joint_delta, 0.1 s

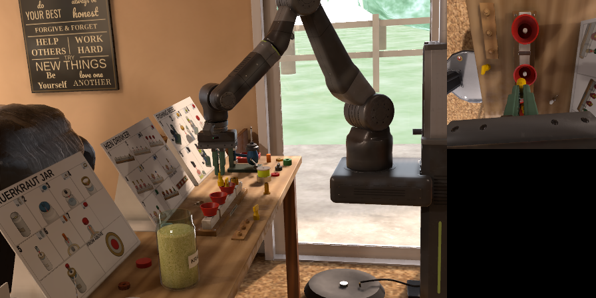R joints -42 40 88 0 52 -56, 469 287 948, 0 0 -100, 99 15 0, 6. Torso joints 492. Base. Camera -114 1857 1409, 33 -92 -23, -94 -32 -7

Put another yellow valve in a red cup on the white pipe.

R501518489499494364494 B500500500
